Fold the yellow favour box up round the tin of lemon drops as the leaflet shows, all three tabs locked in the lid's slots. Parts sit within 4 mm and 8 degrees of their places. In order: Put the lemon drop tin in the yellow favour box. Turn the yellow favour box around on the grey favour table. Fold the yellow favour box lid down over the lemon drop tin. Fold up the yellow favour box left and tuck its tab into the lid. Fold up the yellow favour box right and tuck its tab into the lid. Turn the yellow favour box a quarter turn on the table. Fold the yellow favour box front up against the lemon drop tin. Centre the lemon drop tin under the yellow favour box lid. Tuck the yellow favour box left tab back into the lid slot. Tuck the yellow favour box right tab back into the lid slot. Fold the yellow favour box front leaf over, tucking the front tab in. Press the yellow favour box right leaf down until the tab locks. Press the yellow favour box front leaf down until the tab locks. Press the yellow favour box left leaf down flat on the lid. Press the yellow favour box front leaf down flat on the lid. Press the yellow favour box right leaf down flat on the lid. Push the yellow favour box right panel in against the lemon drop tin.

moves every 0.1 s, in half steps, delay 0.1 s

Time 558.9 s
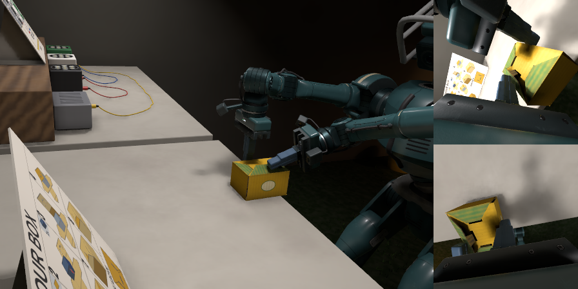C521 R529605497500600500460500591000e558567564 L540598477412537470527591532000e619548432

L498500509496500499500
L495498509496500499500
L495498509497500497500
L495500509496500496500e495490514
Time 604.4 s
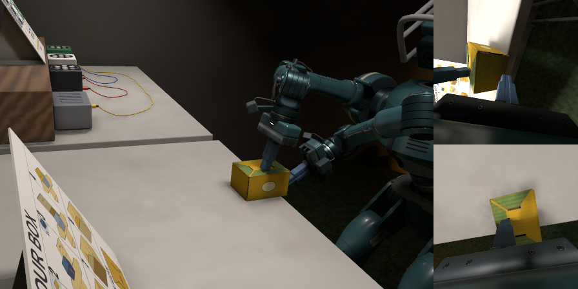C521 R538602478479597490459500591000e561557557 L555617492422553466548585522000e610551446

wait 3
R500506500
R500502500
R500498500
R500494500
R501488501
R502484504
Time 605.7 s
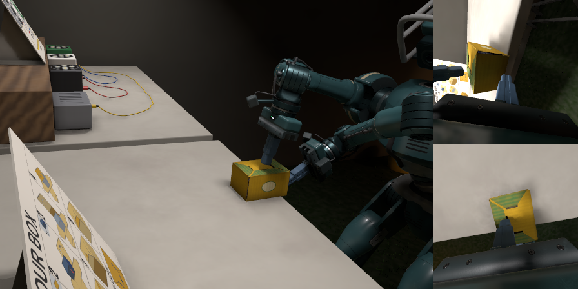C521 R538598480480598491459500591000e561555558 L555617492422553466548585522000e610551446

R502496504
R500498503
hold
hold
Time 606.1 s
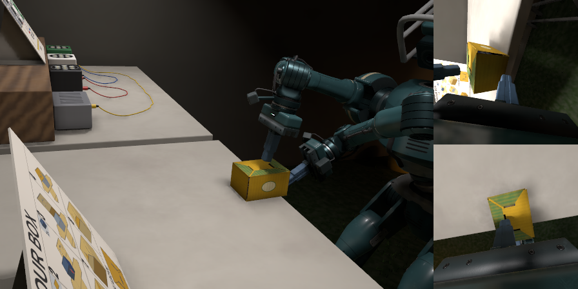C521 R538597481481598491459500591000e561555559 L555617492422553466548585522000e610551446

hold
R503500503
R506500505
R506502508
R508504512
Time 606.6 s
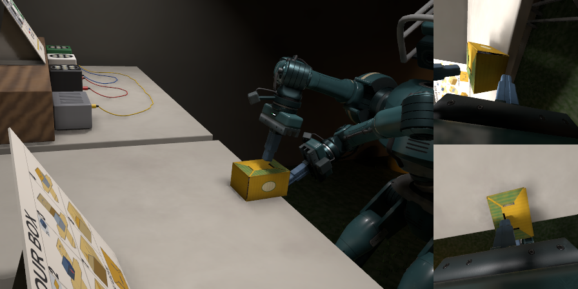C521 R539597482481598491459500591000e561555560 L555617492422553466548585522000e610551446

R509508516499500501500
R514510518
R514512518
R515512516e498498520
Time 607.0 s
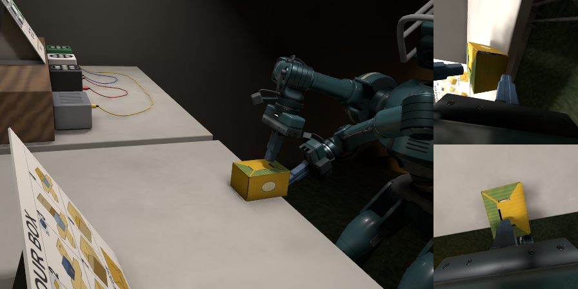C521 R541599485480597490459500591000e560555564 L555617492422553466548585522000e610551446

R511512512
R507510504
R503510500500500500500
R500510500
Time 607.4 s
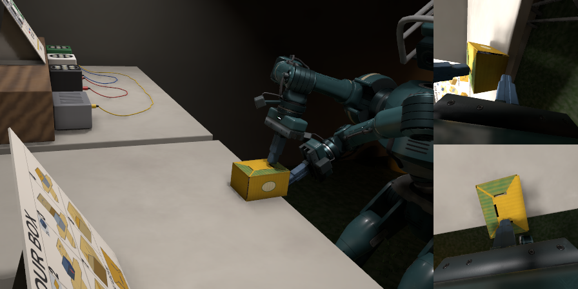C521 R543601487480597491459500591000e559555567 L555617492422553466548585522000e610552446

hold
R500504500
R500504500
hold
R500506503
hold
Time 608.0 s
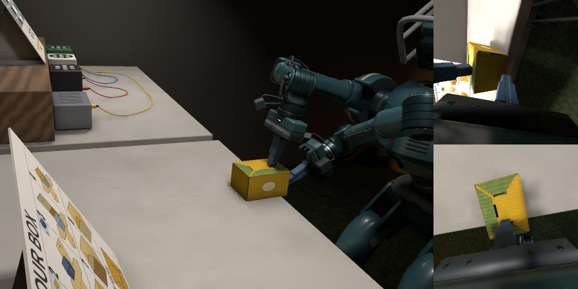C521 R543602487479597490459500591000e559556567 L555617492422553466548585522000e610552446

R500506503
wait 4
R500502503
R501500501
R500496500
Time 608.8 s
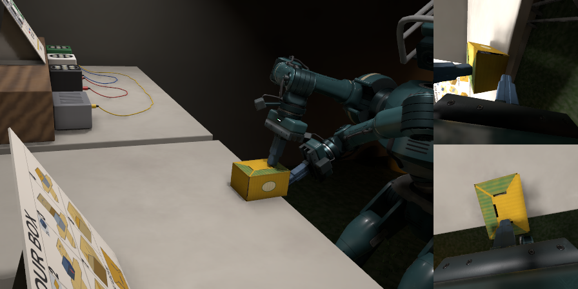C521 R543602487480597490459500591000e559556567 L555617492422553466548585522000e610552446

R500490500
R499482501501500499500
R497478503502500494500
R493478505502500494500
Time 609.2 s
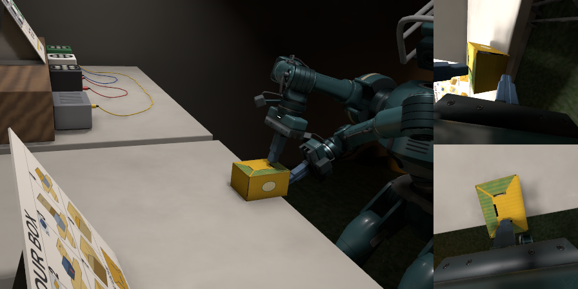C521 R543599487481598491459500591000e560555566 L555617492422553466548585522000e610552446

R491482508502500494500
R492488506
R495494503
R497498500
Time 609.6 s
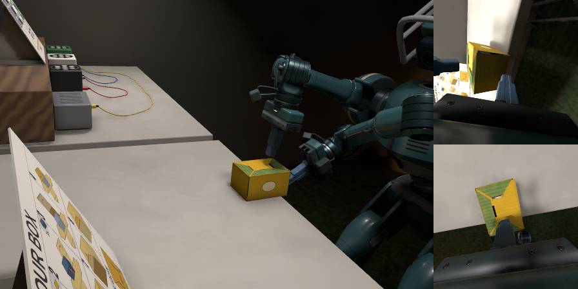C521 R542596488484598492459500591000e560554566 L555617492422553466548585522000e610552446

hold
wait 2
R496496504501500499514
R491492510502500494513
R486484519504500490500
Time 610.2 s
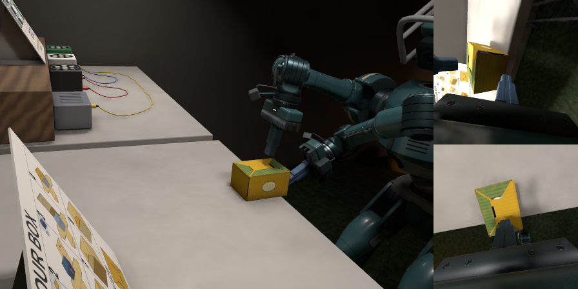C521 R540595489485599493459500591009e560554566 L555617492422553466548585522000e610552446

R483478528506500487519
R477470535506502484500
R474468538507502483524
R474472536506502487500
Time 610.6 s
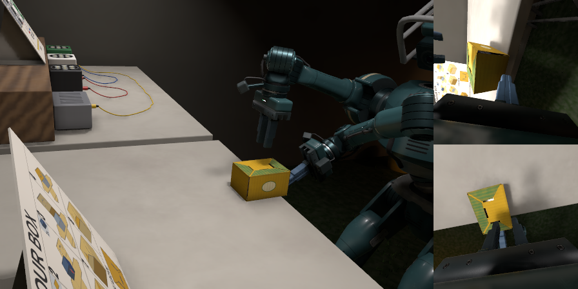C521 R536590496496600498460501592035e560553567 L555617492422553466548585522000e610552446

R479478530504500493520e503486505
R480480525503500497500
R480480522501500499519
R481480521
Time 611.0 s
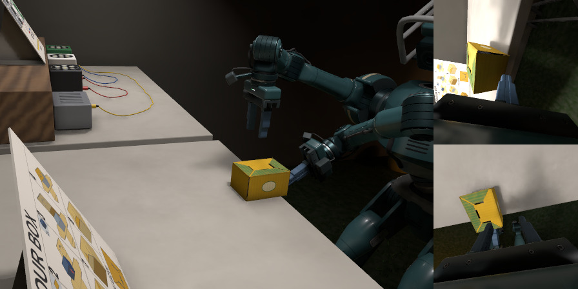C521 R532586501500600500460500592060e560551568 L555617492422553466548585522000e610552446

R481480521500500500519
R483480522
R484480524500500500519
R484480524
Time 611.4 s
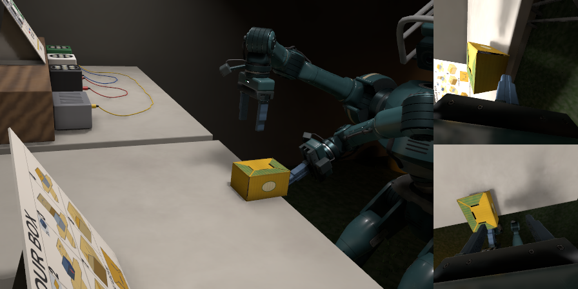C521 R528581506500600499460501592092e561549570 L555617492422553466548585522000e610552446

R483482522500500500515
R486484519
R487486518501500501504
R491488513
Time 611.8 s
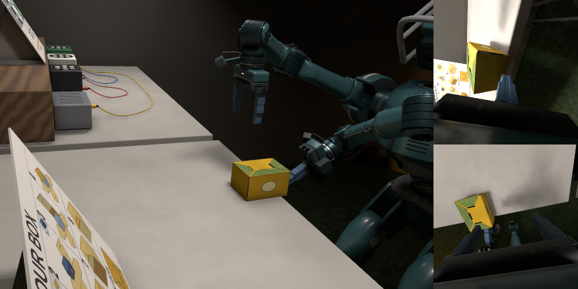C521 R525578510500600499460501592110e561548571 L555617492422553466548585522000e610552446

R496494507
hold
R500500500
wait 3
L497502500
L493500499
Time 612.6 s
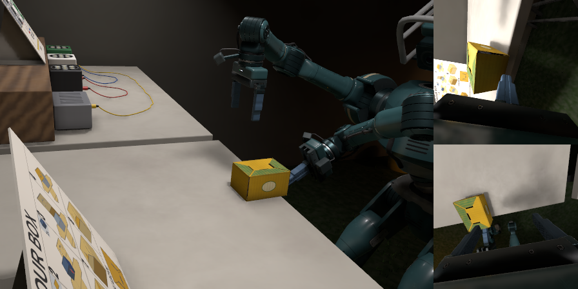C521 R525577512500600500460500592110e561548572 L555617492422553466548585522000e610552446

L491500498
L490500496
L491500495
L490500494
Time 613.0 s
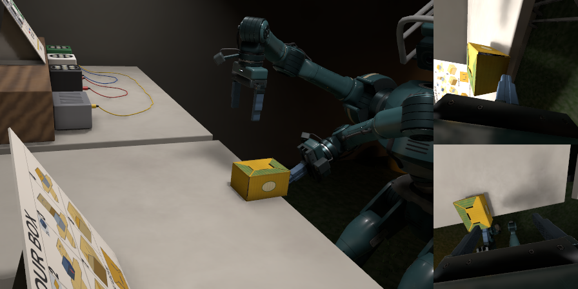C521 R525577512500600500460500592110e561548572 L553617492422553466548585522000e610552446

L488500495
L488500495
L490498496
L488500495
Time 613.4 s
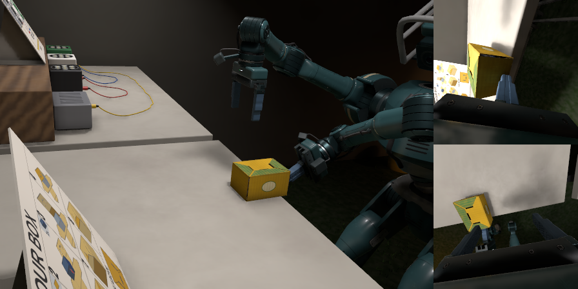C521 R525577512500600500460500592110e561548572 L552617491422553466548585522000e610552445

L488500495
L490500494
L490500494
L488500495e500494503
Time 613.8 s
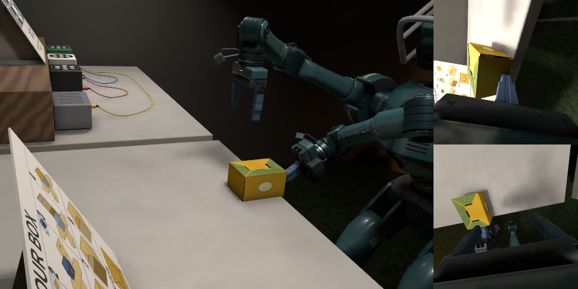C521 R525577512500600500460500592110e561548572 L549617490422553466548585522000e610552445

L488502495
R499500501 L488502495
L488502492
L487502494
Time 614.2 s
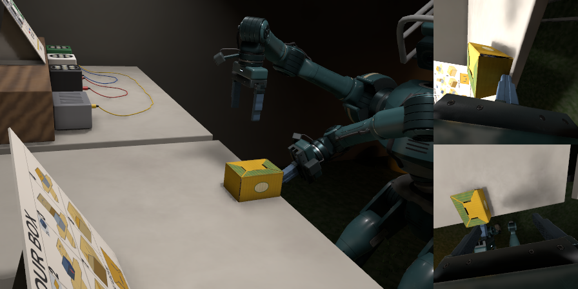C521 R525577512500600500460500592110e561548572 L547617489422553466548585522000e610552445

L488502495
L493500496
L494498498
L494498498
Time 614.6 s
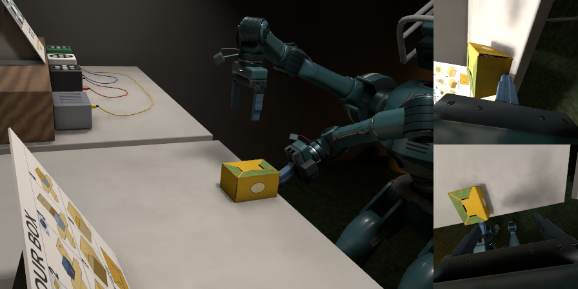C521 R524577512500600500460500592110e561548572 L545617488422553466548585522000e610552444

hold
hold
hold
L504498504
L510494506
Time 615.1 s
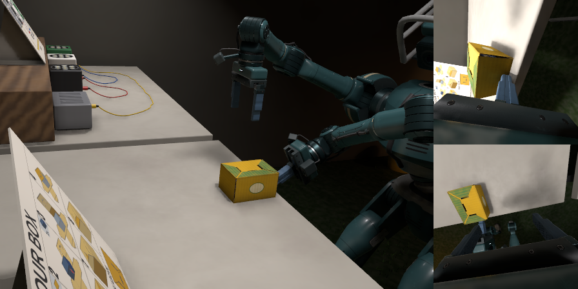C521 R524577512500600500460500592110e561548572 L544617487422553466548585522000e610552444

L525486511
L536478513500500500514
L539474510500500497500
L537472506501498496528
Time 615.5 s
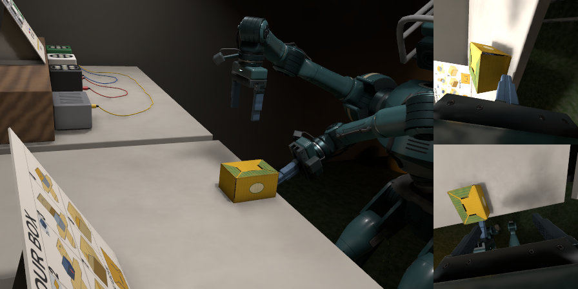C521 R524577512500600500460500592110e561548572 L550613490422553467548585522003e612549444

L536472505
L536472502501500496526
L534470498501500496500
L531468492501500496522
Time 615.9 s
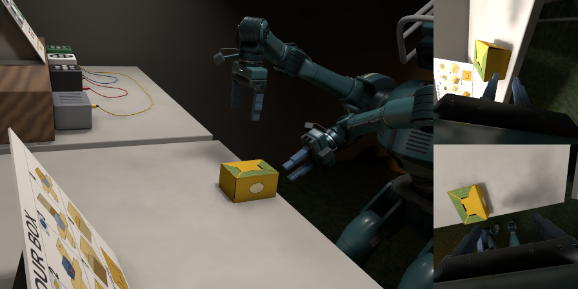C521 R524577512500600500460500592110e561548572 L557608490424556467551583523039e614545442

L526470491501500496500
L521474492502500494519
L518476492
L518478492501500496519
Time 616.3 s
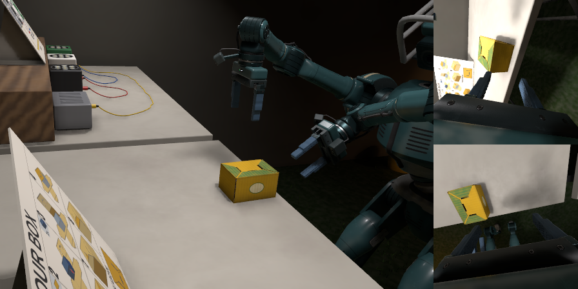C521 R524577512500600500460500592110e561548572 L562602489426559468554581524069e618541438

L518478489502500494500
L516478488502500494519
L515476486501500496500
L515476486501500496514
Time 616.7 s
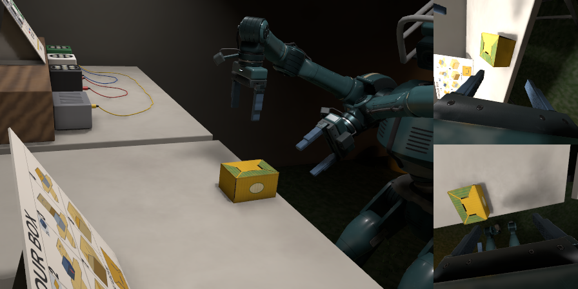C521 R524577512500600500460500592110e561548572 L566597486428562469556579525097e622538434

L515480486503500497500
L512484489503498497503e519486488
L508488491
L504492496500500497500
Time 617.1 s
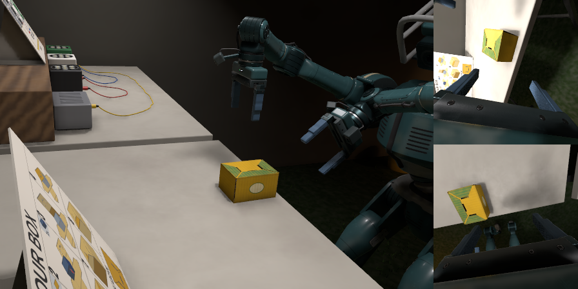C521 R524577512500600500460500592110e561548572 L569593484429564469558577526110e626537432

hold
L500498500
hold
hold
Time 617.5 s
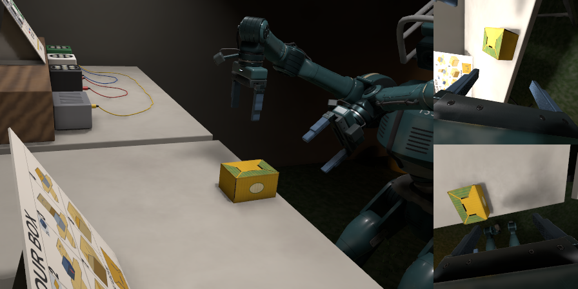C521 R524577512500600500460500592110e561548572 L569592483430565469559576526110e627536431

hold
hold
hold
hold
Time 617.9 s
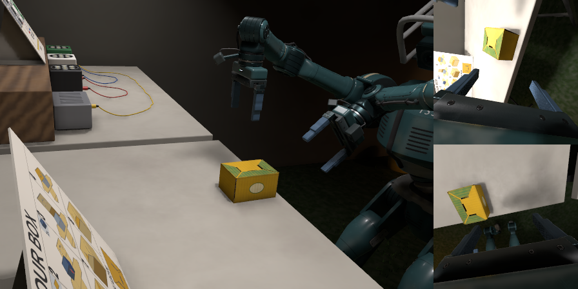C521 R524577512500600500460500592110e561548572 L569592483430565469559576526110e627536431

hold
hold
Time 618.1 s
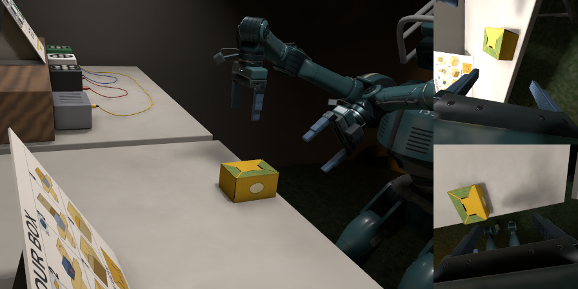C521 R524577512500600500460500592110e561548572 L569592483430565469559576526110e627536431

hold
hold
hold
hold
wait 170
done
